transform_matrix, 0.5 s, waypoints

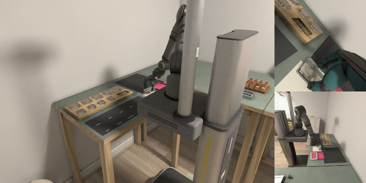R 379 -152 36, 2 -1 -100, 100 3 2, 36, tips 14 14 104, 17 62 105, 3 63 105. Base. Camera -368 748 584, 62 -65 -44, -73 -68 -2
matrix: -0.031 0.999 0.022 0.379 0.999 0.031 -0.011 -0.152 -0.012 0.021 -1.000 0.036; gripper: 0.036; thumb: 0.014 0.014 0.104; index: 0.017 0.062 0.105; middle: 0.003 0.063 0.105
base: 0.000 0.000 0.000

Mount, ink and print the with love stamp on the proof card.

matrix: -0.023 1.000 0.022 0.378 1.000 0.023 -0.013 -0.150 -0.013 0.021 -1.000 0.018; gripper: 0.021; thumb: 0.015 0.039 0.098; index: 0.017 0.047 0.101; middle: 0.003 0.053 0.102
